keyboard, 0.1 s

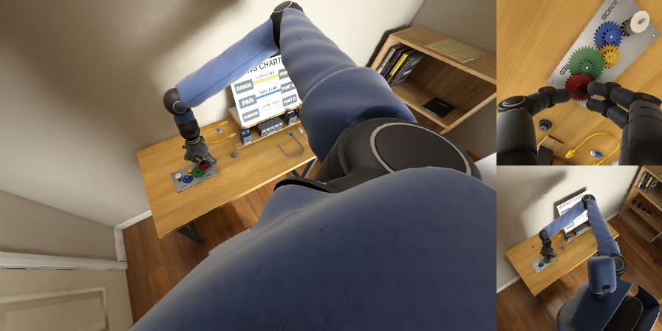R -229 730 475, 1 100 1, -91 0 43, 24, tips 0 -24 159, 15 22 160, -15 23 160. Base. Camera 799, 0 85 53, 100 0 0

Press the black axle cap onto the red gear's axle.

> a1 r4 x1
